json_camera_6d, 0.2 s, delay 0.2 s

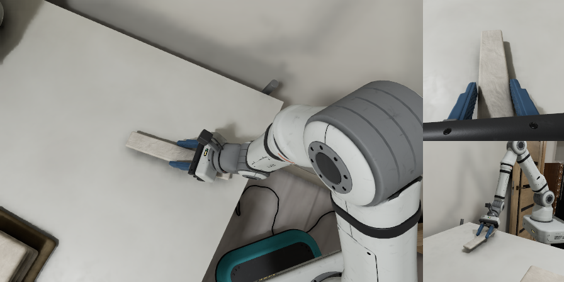R -83 33 810, -79 -4 62, 31 -89 34, 47. Camera 807, 1 -35 -94
{"arm": {"position": [-0.083, 0.033, 0.810], "rotation": [-0.535, -0.461, -0.708, 0.310, -0.887, 0.343], "gripper": 0.047}}

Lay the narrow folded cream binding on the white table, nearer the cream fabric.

{"arm": {"position": [-0.088, 0.040, 0.785], "rotation": [-0.536, -0.461, -0.707, 0.310, -0.887, 0.344], "gripper": 0.043}}
